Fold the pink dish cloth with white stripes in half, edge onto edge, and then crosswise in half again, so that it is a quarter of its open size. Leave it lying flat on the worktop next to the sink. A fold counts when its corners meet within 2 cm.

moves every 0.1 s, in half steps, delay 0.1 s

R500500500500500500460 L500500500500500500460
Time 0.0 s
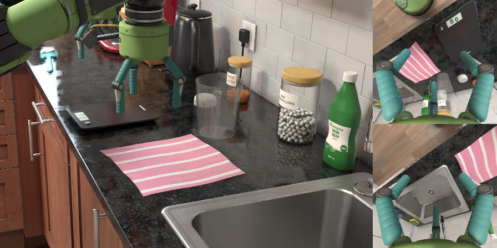C522 R485589490500600500461500592102e436551444 L451595594500600500461500592102e394551633

R511504517502500500460 L513500494498494500460
R525510545504498501460 L532502487496482501460
R541520571505496503460 L554506480494472501460
R549528583507496505467 L565512476492466501476
R552534585507496503500 L567516475492464499500
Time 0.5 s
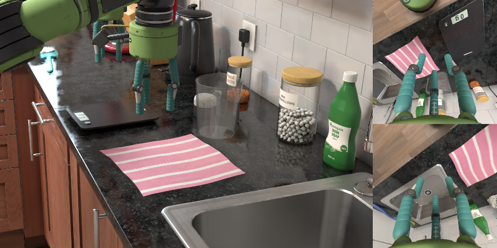C522 R488590497499600502460498592052e440550449 L455595592500600498453502588046e397552629

R549536583509498503500 L563518474492462499500
R545538580509496503500e537508571 L559520473492460499500
R544542576510496502500e535512569 L557526475492460499500
R541546571510496502500e536526561 L555532477492460499500
R540552565509496503500e535540555 L552538480490460500500
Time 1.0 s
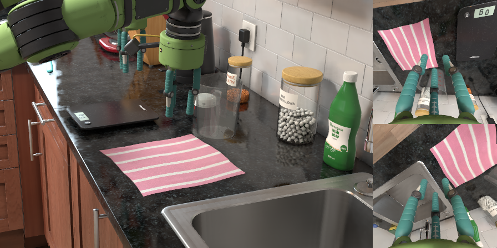C522 R499599515495600507457491590036e449551466 L469600586501600491429507570037e406556619

R535554559509496503500 L546540481490458500500
R531556554509496503500 L542544481490458500500
R525556547509496503500 L536546484492460499500
R520558539509496503500 L530550487492460499500
R517560532509498503500 L527552490492460499500
